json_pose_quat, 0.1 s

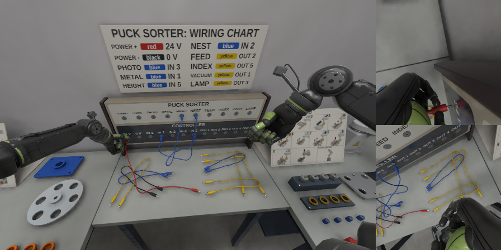R 350 -298 330, -4 87 -49, 37 -44 -82, 14, tips 17 27 106, 17 67 108, 7 43 74, -10 40 66, -21 40 59. L 676 117 130, 37 -78 -51, -9 -57 82, 1, tips 17 -34 106, 19 -56 108, 6 -45 62, -10 -44 55, -22 -43 50. Base. Head -17 36. Camera 106 -27 604, 77 -24 -59, -29 -96 0
{"right": {"position": [0.350, -0.298, 0.330], "rotation": [0.500, -0.845, -0.173, -0.079], "gripper": 0.014, "thumb": [0.017, 0.027, 0.106], "index": [0.017, 0.067, 0.108], "middle": [0.007, 0.043, 0.074], "ring": [-0.010, 0.040, 0.066], "little": [-0.021, 0.040, 0.059]}, "left": {"position": [0.676, 0.117, 0.130], "rotation": [0.461, 0.866, 0.048, 0.187], "gripper": 0.001, "thumb": [0.017, -0.034, 0.106], "index": [0.019, -0.056, 0.108], "middle": [0.006, -0.045, 0.062], "ring": [-0.010, -0.044, 0.055], "little": [-0.022, -0.043, 0.050]}, "base": [0.000, 0.000, 0.000], "head": [-0.297, 0.627]}

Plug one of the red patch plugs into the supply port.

{"right": {"position": [0.351, -0.298, 0.330], "rotation": [0.500, -0.845, -0.173, -0.078], "thumb": [0.017, 0.026, 0.106], "middle": [0.007, 0.044, 0.073], "ring": [-0.010, 0.040, 0.065]}, "left": {"position": [0.679, 0.118, 0.133], "rotation": [0.460, 0.867, 0.060, 0.183], "gripper": 0.000, "thumb": [0.019, -0.045, 0.101], "index": [0.022, -0.045, 0.101], "middle": [0.006, -0.045, 0.063], "ring": [-0.010, -0.043, 0.056], "little": [-0.022, -0.042, 0.051]}}
